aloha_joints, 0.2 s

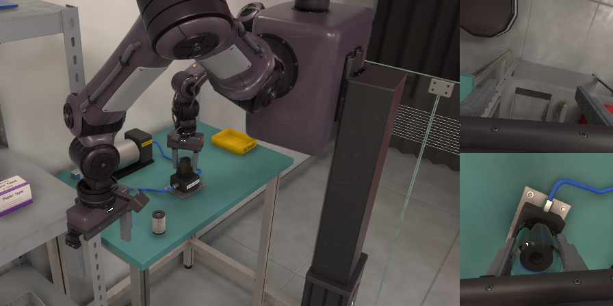R joints 86 27 -126 87 -52 -2 -139, 467 -155 86, 0 0 -100, 94 34 0, 55. L joints 19 125 -54 134 -46 5 114, 239 440 257, 0 0 -100, 0 100 0, 110. Torso joints 931. Base. Camera -259 899 831, 41 -78 -47, -87 -50 6
[0.333, 2.188, -0.941, 2.338, -0.804, 0.095, 1.984, 1.00, 1.498, 0.464, -2.207, 1.517, -0.900, -0.037, -2.427, 0.50, 0.931, 0.000, 0.000, 0.000]

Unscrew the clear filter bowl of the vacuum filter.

[0.330, 2.184, -0.939, 2.336, -0.806, 0.093, 1.985, 1.00, 1.530, 0.442, -2.268, 1.516, -0.854, 0.002, -2.757, 0.42, 0.931, 0.000, 0.000, 0.000]
